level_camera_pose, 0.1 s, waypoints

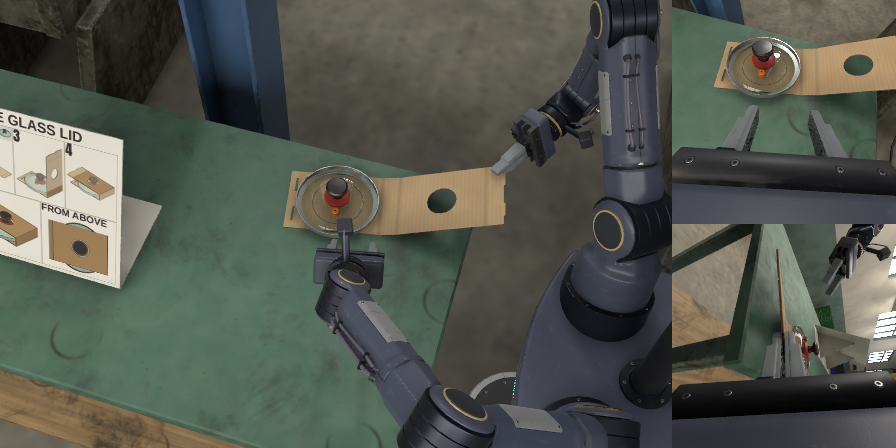R 291 1322 943, -74 23 -63, -33 -94 4, 2. L 12 1269 743, 8 64 76, 99 0 -10, 55. Camera 1394, -1 85 53, 100 1 0
R573830486426523437467406504002 L503817436508564576599500490055

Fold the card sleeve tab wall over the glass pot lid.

R571823486427527437462407504000 L503817436507564576600500490055
